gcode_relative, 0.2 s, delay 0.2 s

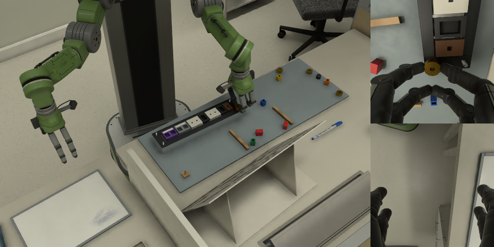R 407 -428 92, 0 0 -100, 97 25 0, 126, tips 18 -74 147, 18 74 147, -18 74 147, -18 -74 147. L 458 202 66, -1 14 -99, -100 -8 0, 18, tips 19 17 146, 18 -17 146, -18 -6 143, -18 6 143. Base. Camera 1370 -361 1129, -63 24 -74, 37 93 -2

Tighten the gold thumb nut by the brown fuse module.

T2 G91 G1 X5.7 Y-5.2 Z-0.2 A0.0 B0.1 C-25.5 S3.1
T2 M100 (thumb) 0.1 5.1 2.4
T2 M100 (index) 0.0 -8.8 4.0
T2 M100 (middle) 0.0 -4.2 2.3
T2 M100 (ring) 0.0 4.3 2.4
